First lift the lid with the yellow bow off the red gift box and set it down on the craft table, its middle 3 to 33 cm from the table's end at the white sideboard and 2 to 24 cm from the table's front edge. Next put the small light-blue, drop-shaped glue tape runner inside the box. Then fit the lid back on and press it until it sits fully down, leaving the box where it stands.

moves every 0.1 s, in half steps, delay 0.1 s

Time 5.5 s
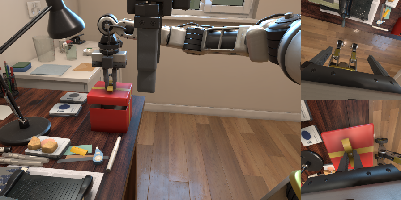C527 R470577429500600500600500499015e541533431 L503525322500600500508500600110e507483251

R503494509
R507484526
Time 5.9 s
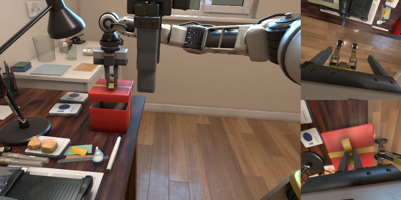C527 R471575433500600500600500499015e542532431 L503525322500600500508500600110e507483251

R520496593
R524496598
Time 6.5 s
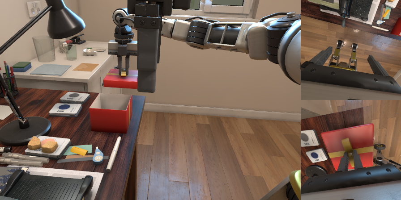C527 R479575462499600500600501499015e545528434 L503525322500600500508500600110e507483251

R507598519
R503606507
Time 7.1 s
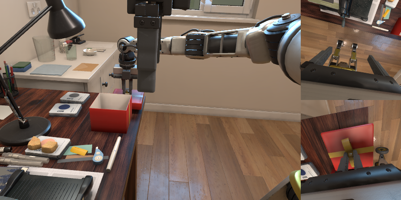C527 R481602466500600500600500499015e544537431 L503525322500600500508500600110e507483251

R500524500
R500512500
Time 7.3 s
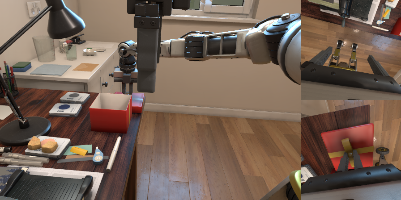C527 R482606466500600500600500499015e544538431 L503525322500600500508500600110e507483251

hold
hold
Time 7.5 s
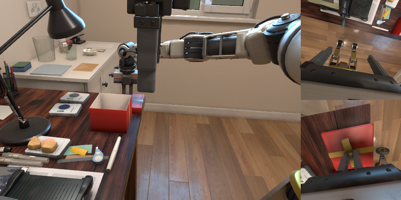C527 R482606466500600500600500499015e543539430 L503525321500600500508500600110e507483251

R500500500502500501525
hold
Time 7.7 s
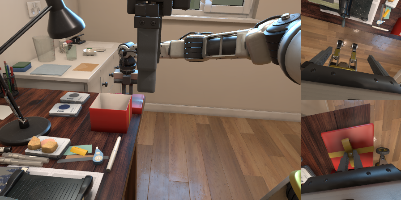C527 R482606466500600500600500499015e543539430 L503525322500600500508500600110e507483251

R502500501500500500500
hold
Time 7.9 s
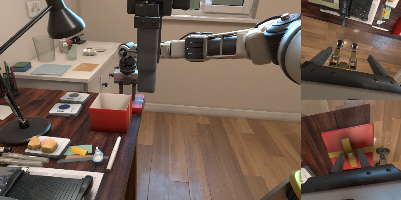C527 R482606466499600501600501499040e544539430 L503525322500600500508500600110e507483251

R499484497
R497456491
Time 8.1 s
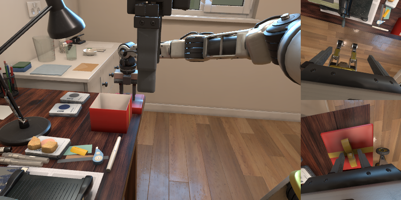C527 R482606466500600501600501499040e544539431 L503525322500600500508500600110e507483251

R495430475
R496420452
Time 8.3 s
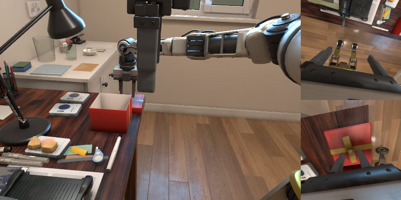C527 R481600465499600501600501499040e545537432 L503525322500600500508500600110e507483251

R493426428
R486442409
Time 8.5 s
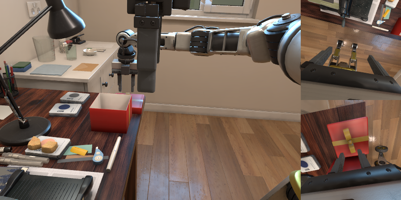C527 R481592459499600501600501499040e548535434 L503525322500600500508500600110e507483251

R481462394
R481478387498502499500
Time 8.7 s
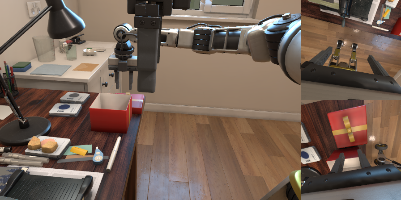C527 R479586449499600501600501499040e550533436 L503525322500600500508500600110e507483251

R484488384
R485496385
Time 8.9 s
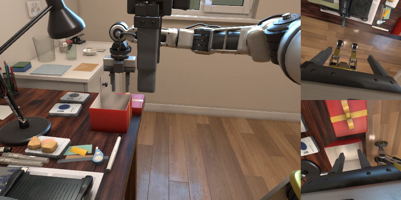C527 R477584436499600501600501498040e550534435 L503525322500600500508500600110e507483251

R486502387
R486504387
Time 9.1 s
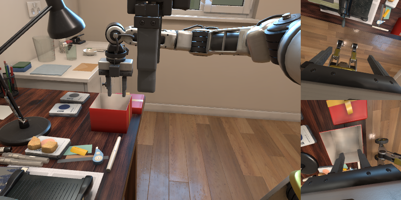C527 R475584424499600501600501498040e547535434 L503525322500600500508500600110e507483251

R485504389
R484502391
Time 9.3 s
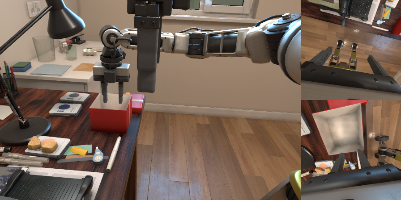C527 R474584412499600501600501498040e544536432 L503525322500600500508500600110e507483251

R485506392498502499500
R487514393
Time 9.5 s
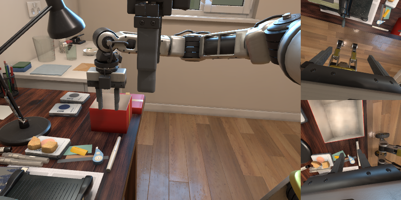C527 R472584400500600501600500498040e539538428 L503525322500600500508500600110e507483251

R486532397
R484554408
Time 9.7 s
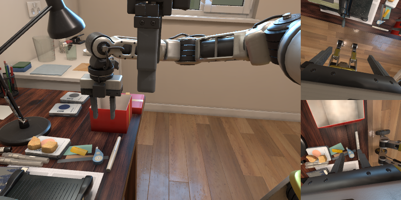C527 R470586389500600500600500497040e535540424 L503525322500600500508500600110e507483251

R488568432
R494568462
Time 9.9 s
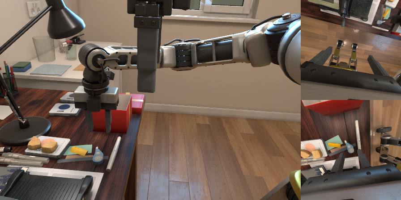C527 R469593380500600500600500497040e530543418 L503525321500600500508500600110e507483251

R500550486
hold
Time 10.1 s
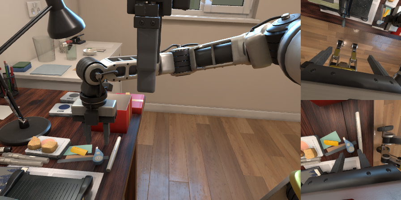C527 R468600377500600501600500497040e529546415 L503525322500600500508500600110e507483251

R500504500
hold
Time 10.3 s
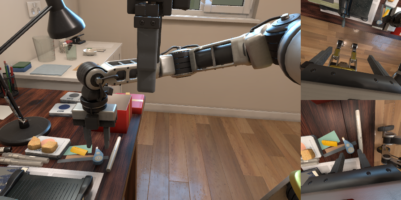C527 R468601376500600500600500497040e529548415 L503525321500600500508500600110e507483251

hold
R500520500500502500500
R499540497
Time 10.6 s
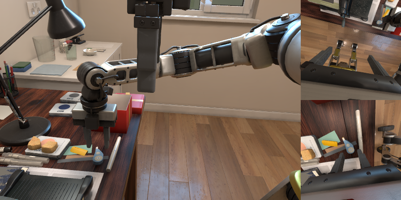C527 R468601377500600500600500497040e529548415 L503525322500600500508500600110e507483251

R498550496500502500500
R495546497
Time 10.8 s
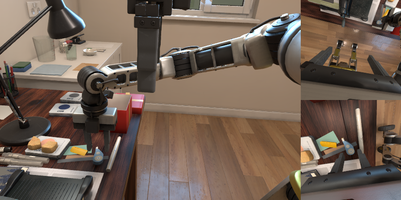C527 R468606376500600500600500497040e529549414 L503525322500600500508500600110e507483251

R497536498
R498526499
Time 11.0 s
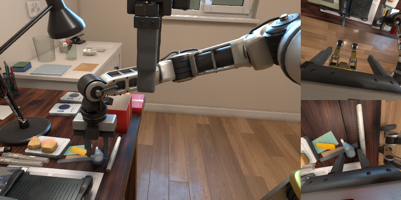C527 R468611376500600500600500496040e529551413 L503525322500600500508500600110e507483251

R500514500
hold
